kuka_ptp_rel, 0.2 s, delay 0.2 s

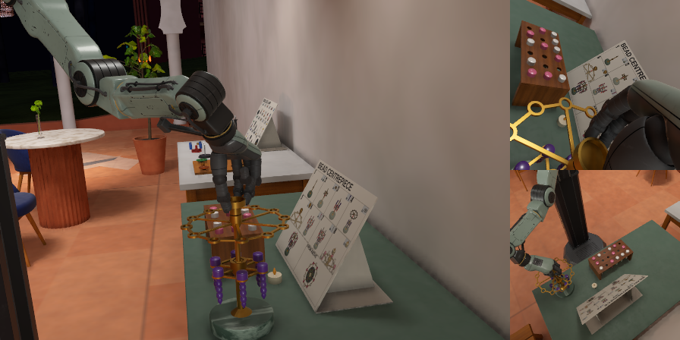R joints 54 47 46 36 -101 -100, 530 -434 292, 0 0 -100, 64 77 0, 39, tips 20 26 148, 31 84 150, 8 85 150, -14 49 74. Torso joints 819. Camera 400 -1418 594, 17 96 -23, 98 -19 -5

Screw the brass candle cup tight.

PTP_REL {A1 0.29, A2 -2.02, A3 3.96, A4 0.54, A5 0.84, A6 4.47}
GRIP(24.7)
SET_ring({ring_x 0.0, ring_y 0.8, ring_z -2.5})
